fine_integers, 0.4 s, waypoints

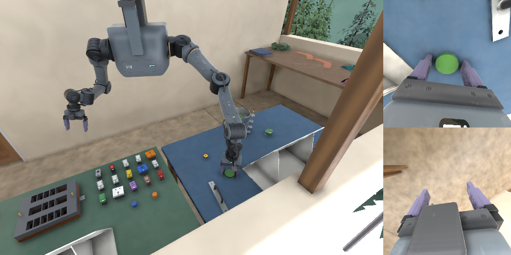R 249 -427 150, 17 -18 -97, -1 -98 18, 94. L 553 465 15, 0 0 -100, -29 -96 0, 72. Base. Camera 1213 240 835, -80 3 -60, 6 100 -3
24882,-42684,14977,29522,38,2564,9400,55346,46487,1454,-31047,4670,-54,7207,0,0,0

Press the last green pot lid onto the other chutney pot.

24886,-42683,14981,29522,38,2566,9400,55347,46488,1470,-31040,4668,-56,4282,11,-1,1
